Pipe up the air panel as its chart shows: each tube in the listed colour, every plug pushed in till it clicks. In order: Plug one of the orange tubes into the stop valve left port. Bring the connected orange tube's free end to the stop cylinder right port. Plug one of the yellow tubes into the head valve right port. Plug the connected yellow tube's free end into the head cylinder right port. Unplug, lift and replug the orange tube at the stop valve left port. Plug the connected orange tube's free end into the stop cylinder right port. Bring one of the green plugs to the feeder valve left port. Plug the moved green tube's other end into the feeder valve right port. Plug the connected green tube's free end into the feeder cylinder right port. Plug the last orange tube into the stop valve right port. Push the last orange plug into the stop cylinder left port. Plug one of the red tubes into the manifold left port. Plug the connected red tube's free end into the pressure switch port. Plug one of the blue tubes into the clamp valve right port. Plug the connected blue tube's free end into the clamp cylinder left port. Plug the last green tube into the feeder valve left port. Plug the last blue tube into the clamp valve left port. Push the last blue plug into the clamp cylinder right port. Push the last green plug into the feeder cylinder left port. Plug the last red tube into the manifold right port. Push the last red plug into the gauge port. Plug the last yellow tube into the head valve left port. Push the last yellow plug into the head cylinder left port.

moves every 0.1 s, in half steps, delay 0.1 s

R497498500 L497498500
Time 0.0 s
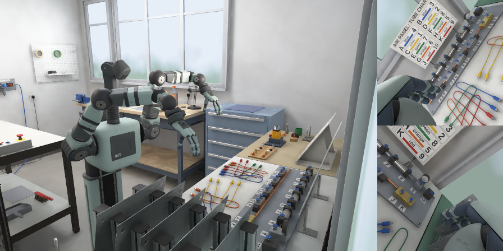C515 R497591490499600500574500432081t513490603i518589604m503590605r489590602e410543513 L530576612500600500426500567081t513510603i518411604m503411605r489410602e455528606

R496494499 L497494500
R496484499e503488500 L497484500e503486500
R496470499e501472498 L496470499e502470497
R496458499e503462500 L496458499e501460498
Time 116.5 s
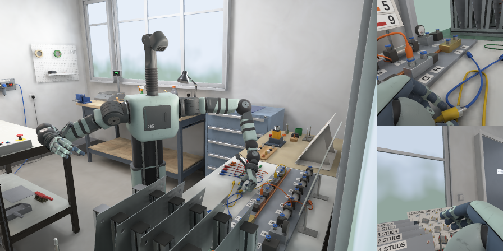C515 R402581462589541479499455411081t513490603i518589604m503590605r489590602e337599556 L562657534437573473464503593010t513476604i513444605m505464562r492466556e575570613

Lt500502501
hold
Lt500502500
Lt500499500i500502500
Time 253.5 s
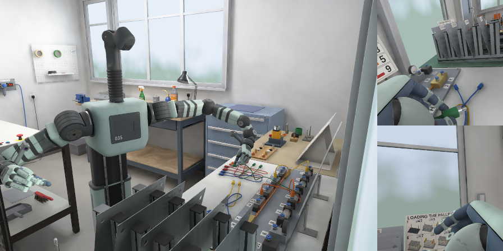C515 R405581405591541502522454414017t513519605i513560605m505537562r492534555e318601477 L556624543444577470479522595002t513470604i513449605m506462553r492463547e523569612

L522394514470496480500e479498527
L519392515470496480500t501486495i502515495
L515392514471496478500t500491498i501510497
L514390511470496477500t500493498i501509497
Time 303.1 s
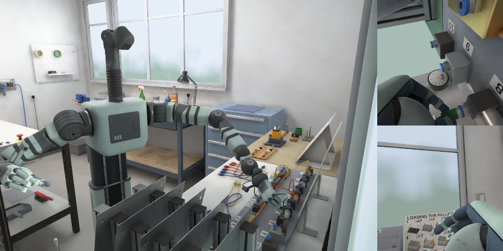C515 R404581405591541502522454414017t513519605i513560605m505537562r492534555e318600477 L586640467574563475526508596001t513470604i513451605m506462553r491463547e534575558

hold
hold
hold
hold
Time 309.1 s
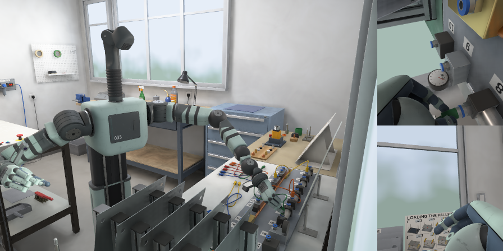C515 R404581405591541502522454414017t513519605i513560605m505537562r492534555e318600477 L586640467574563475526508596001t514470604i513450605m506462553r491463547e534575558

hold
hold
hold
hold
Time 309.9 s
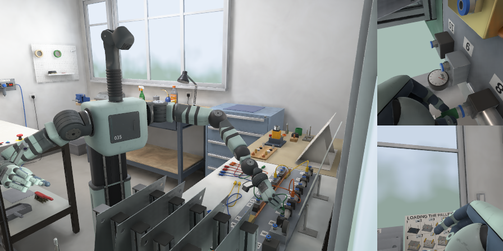C515 R404581405591541502522454414017t513519605i513560605m505537562r492534555e318600477 L586640467574563475526508596001t514470604i513450605m506462553r491463547e534575558

hold
hold
hold
hold
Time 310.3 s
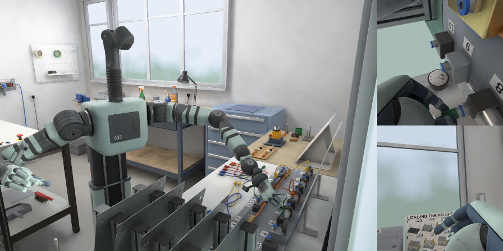C515 R404581405591541502522454414017t513519605i513560605m505537562r492534555e318600477 L586640467574563475526508596001t514470604i513450605m506462553r491463547e534575558

hold
hold
hold
hold
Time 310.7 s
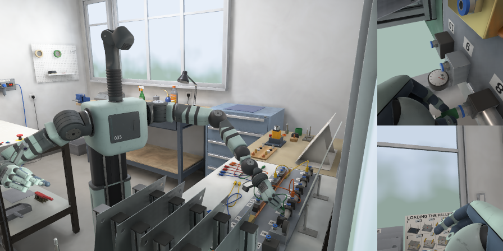C515 R404581405591541502522454414017t513519605i513560605m505537562r492534555e318600477 L586640467574563475526508596001t514470604i513450605m506462553r491463547e534575558

hold
hold
hold
Lt510474487i506526487
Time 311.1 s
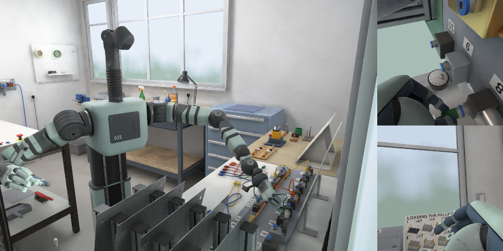C515 R404581405591541502522454414017t513519605i513560605m505537562r492534555e318600477 L586640467574563475526508596001t514470604i513450605m506462553r491463547e534575558

hold
hold
hold
hold
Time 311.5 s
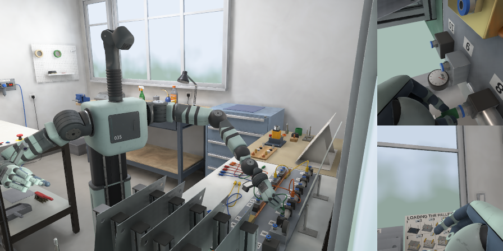C515 R404581405591541502522454414017t513519605i513560605m505537562r492534555e318600477 L586640467574563475526508596001t514470604i513450605m506462553r491463547e534575558

hold
hold
hold
hold
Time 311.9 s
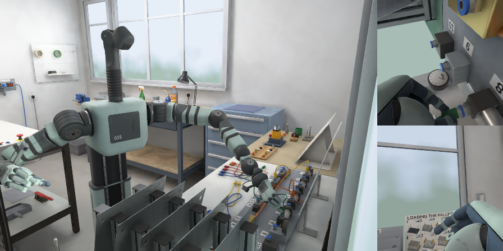C515 R404581405591541502522454414017t513519605i513560605m505537562r492534555e318600477 L586640467574563475526508596001t514470604i513450605m506462553r491463547e534575558

hold
hold
hold
hold
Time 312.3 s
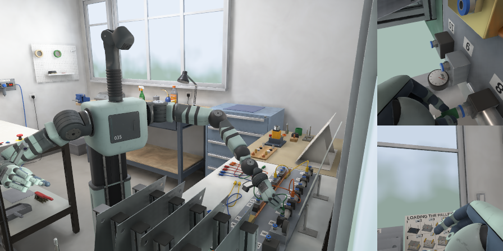C515 R404581405591541502522454414017t513519605i513560605m505537562r492534555e318600477 L586640467574563475526508596001t514470604i513450605m506462553r491463547e534575558

hold
hold
hold
hold
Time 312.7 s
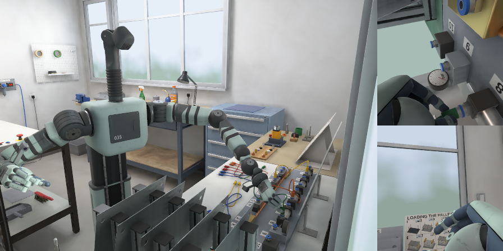C515 R404581405591541502522454414017t513519605i513560605m505537562r492534555e318600477 L586640467574563475526508596001t514470604i513450605m506462553r491463547e534575558

hold
hold
hold
hold
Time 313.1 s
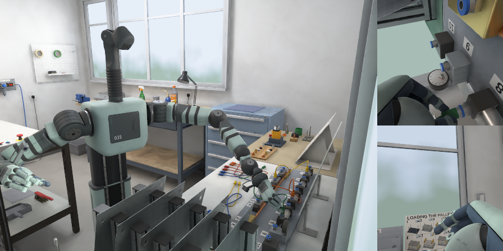C515 R404581405591541502522454414017t513519605i513560605m505537562r492534555e318600477 L586640467574563475526508596001t514470604i513450605m506462553r491463547e534575558

hold
hold
hold
hold
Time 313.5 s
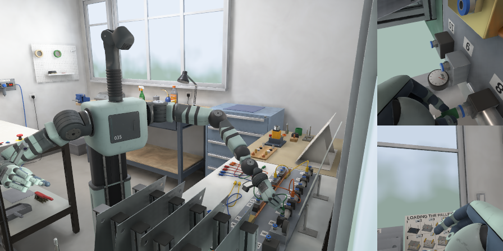C515 R404581405591541502522454414017t513519605i513560605m505537562r492534555e318600477 L586640467574563475526508596001t514470604i513450605m506462553r491463547e534575558

hold
hold
hold
hold
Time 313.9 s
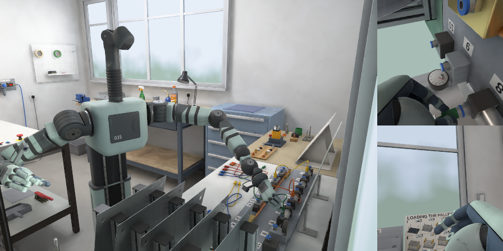C515 R404581405591541502522454414017t513519605i513560605m505537562r492534555e318600477 L586640467574563475526508596001t514470604i513450605m506462553r491463547e534575558

hold
hold
hold
hold
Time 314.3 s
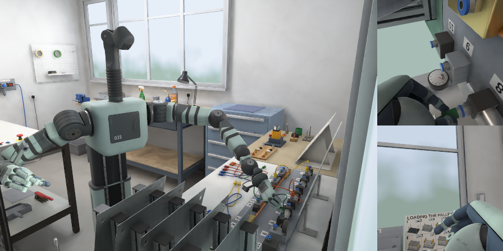C515 R404581405591541502522454414017t513519605i513560605m505537562r492534555e318600477 L586640467574563475526508596001t514470604i513450605m506462553r491463547e534575558

hold
hold
hold
hold
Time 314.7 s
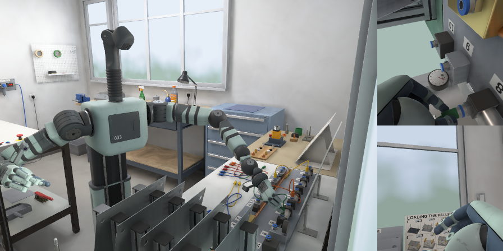C515 R404581405591541502522454414017t513519605i513560605m505537562r492534555e318600477 L586640467574563475526508596001t514470604i513450605m506462553r491463547e534575558

hold
hold
hold
hold
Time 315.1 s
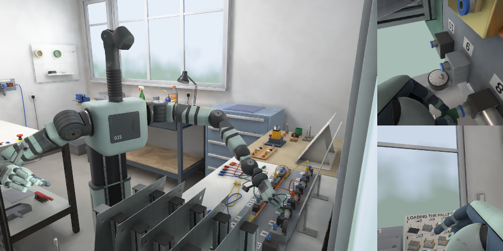C515 R404581405591541502522454414017t513519605i513560605m505537562r492534555e318600477 L586640467574563475526508596001t514470604i513450605m506462553r491463547e534575558

hold
hold
hold
hold
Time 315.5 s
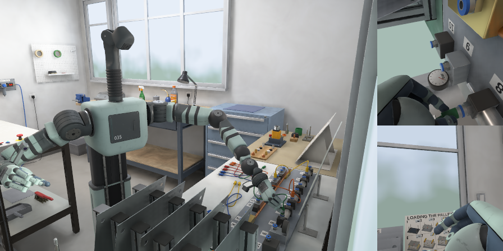C515 R404581405591541502522454414017t513519605i513560605m505537562r492534555e318600477 L586640467574563475526508596001t514470604i513450605m506462553r491463547e534575558

Lt509475488
hold
hold
hold
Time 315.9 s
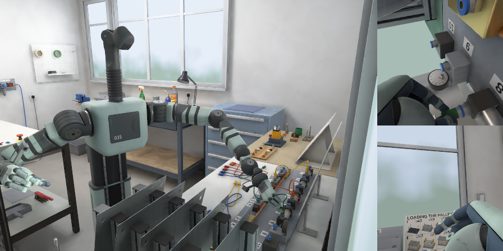C515 R404581405591541502522454414017t513519605i513560605m505537562r492534555e318600477 L586640467574563475526508596001t514470604i513450605m506462553r491463547e534575558

hold
hold
hold
hold
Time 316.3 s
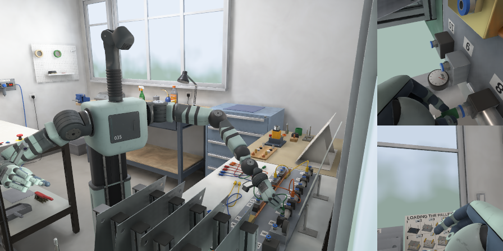C515 R404581405591541502522454414017t513519605i513560605m505537562r492534555e318600477 L586640467574563475526508596001t514470604i513450605m506462553r491463547e534575558

hold
hold
hold
hold
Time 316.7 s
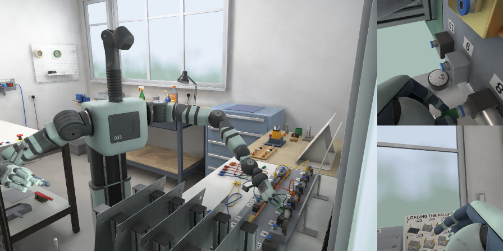C515 R404581405591541502522454414017t513519605i513560605m505537562r492534555e318600477 L586640467574563475526508596001t514470604i513450605m506462553r491463547e534575558

hold
hold
hold
hold
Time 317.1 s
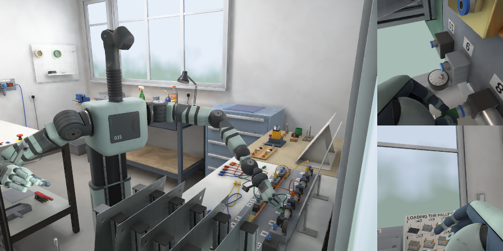C515 R404581405591541502522454414017t513519605i513560605m505537562r492534555e318600477 L586640467574563475526508596001t514470604i513450605m506462553r491463547e534575558

hold
hold
hold
hold
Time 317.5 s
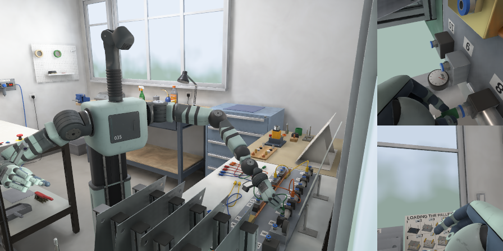C515 R404581405591541502522454414017t513519605i513560605m505537562r492534555e318600477 L586640467574563475526508596001t514470604i513450605m506462553r491463547e534575558

hold
hold
hold
hold
